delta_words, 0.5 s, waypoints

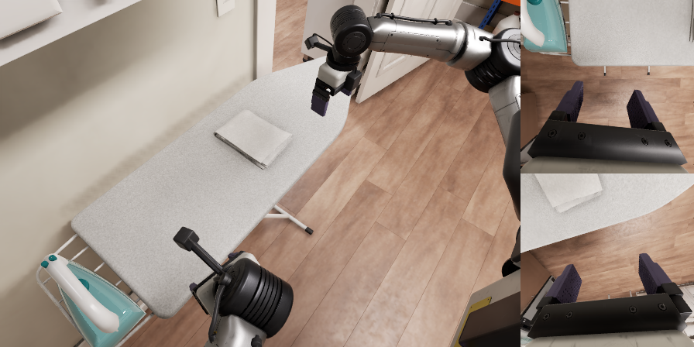R 184 526 604, 0 100 2, 70 -1 71, 92. L -60 556 179, -35 85 40, 76 0 65, 70. Base. Camera 1640, 2 81 58, 100 -2 0

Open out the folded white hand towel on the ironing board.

R left 73 down 61 away 8 tipaway 6 cw 32 tipleft 1 close 38 L right 0 B500500500
